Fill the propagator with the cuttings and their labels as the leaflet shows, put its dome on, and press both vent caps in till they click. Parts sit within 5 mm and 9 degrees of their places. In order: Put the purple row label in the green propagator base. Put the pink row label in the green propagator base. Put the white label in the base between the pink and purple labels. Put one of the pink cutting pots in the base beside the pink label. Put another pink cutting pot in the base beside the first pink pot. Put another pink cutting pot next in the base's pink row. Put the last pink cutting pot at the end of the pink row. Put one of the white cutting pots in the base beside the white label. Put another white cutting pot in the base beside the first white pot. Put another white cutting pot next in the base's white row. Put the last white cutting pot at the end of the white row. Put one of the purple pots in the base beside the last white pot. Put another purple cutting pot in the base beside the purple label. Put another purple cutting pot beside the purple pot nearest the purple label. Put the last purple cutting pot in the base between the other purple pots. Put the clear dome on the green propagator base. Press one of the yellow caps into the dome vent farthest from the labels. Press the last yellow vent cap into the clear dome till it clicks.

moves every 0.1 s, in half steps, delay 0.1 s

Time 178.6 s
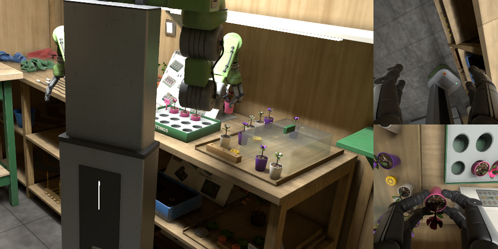C520 R553630679508599510425500566022t518481646i518519645m482517646r482482646e527604607 L381638680503600501593497536126t518574647i518426647m482426647r482574647e412600616

R412518511t500510497i501487495m501488496r501512496
R420528509i501487495m501488496r501512496
R444544503i501487495m501488496r501512496
R472552500i501486495m501488496r501512496
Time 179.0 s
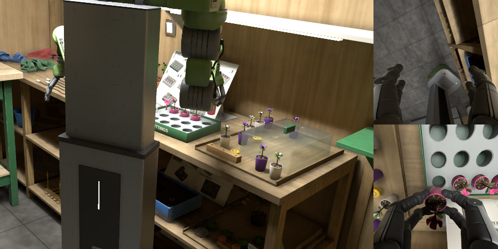C520 R535634682508599510425500566022t519481646i518519645m482517646r482482646e520607607 L380638680504600501593496536126t518574647i518426647m482426647r482574647e412600616

R490550498t499509496i501486495m501488496r501512496
R498536498i501486495m501488496r501513496
R500516496i502486495m502488496r502512496
R500504496i502486495m502488496r502512496
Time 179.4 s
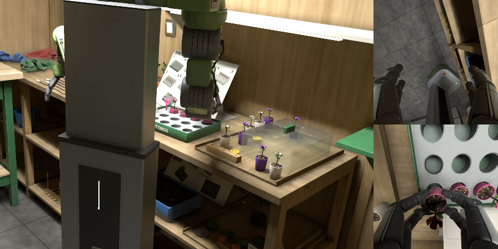C520 R533644682508599509425500566022t519481645i518519645m482517646r482482646e518615606 L381638680504600501593496536126t518574647i518426647m482426647r482574647e412600616

Ri502486495m502488496r502512496
Ri502486495m502488496r502512496
Ri502486495m502488496r502512496
Ri502486495m502488496r502512496
R502500498i502486495m502488496r502512496
R504500496i502486495m502488496r502512496
